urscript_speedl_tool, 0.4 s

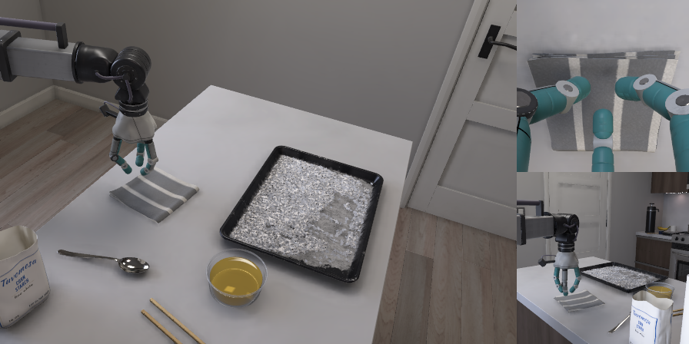R -212 645 865, 0 100 1, 88 0 48, 24, tips 0 -20 147, 17 10 147, -17 10 147. Camera 1612, 7 59 81, 99 -11 0

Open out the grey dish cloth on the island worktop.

speedl(in_tool([0.000, -0.001, 0.094, 0.00, 0.00, 0.00]), a=5)
rq_move(211)
set_thumb([0.000, 0.000, 0.000])
set_index([0.000, 0.000, 0.000])
set_middle([0.000, 0.000, 0.000])
